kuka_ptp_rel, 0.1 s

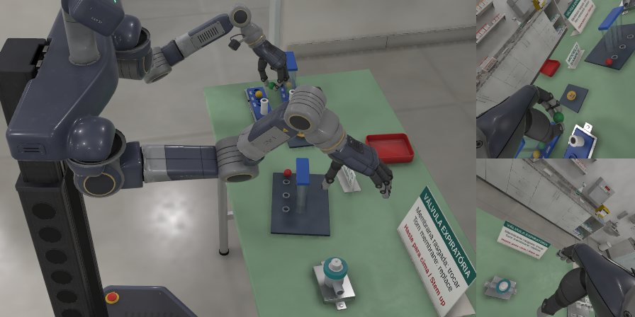R joints -11 87 32 68 -32 -109 -25, 619 -253 1226, 0 0 -100, 100 0 0, 96, tips 15 -12 123, 21 106 124, 4 106 125, -13 107 122, -28 104 102. L joints 81 56 -55 85 71 -84 -36, 465 457 975, 1 0 -100, -92 38 -1, 16, tips 15 -31 124, 24 -63 125, 6 -62 125, -10 -43 56, -22 -42 51. Torso joints 605. Base. Camera 409 -1283 2204, -2 75 -66, 100 2 0

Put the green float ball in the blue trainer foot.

L: PTP_REL {A1 1.65, A2 -1.09, A3 0.50, A4 -1.49, A5 -0.90, A6 0.82, A7 -1.11}
L: GRIP(1.4)
